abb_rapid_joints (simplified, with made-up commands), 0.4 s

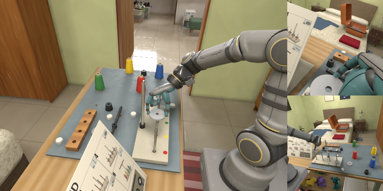R joints 54 0 2 126 54 62 -72, 357 -141 206, 2 48 -88, 100 -1 1, 35, tips 13 5 105, 12 68 105, 5 38 53. Torso joints 530. Base. Camera 351 381 662, 9 -80 -59, -99 -12 3
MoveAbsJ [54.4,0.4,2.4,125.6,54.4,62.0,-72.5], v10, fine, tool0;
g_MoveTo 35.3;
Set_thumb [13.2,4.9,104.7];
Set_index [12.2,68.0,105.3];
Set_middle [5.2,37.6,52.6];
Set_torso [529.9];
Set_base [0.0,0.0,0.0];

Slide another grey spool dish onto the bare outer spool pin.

MoveAbsJ [55.0,1.3,1.6,126.8,54.4,61.4,-75.0], v40, fine, tool0;
g_MoveTo 20.1;
Set_thumb [13.3,17.4,104.4];
Set_index [13.3,56.6,104.3];
Set_middle [5.2,37.1,53.3];
Set_base [0.0,0.2,0.0];
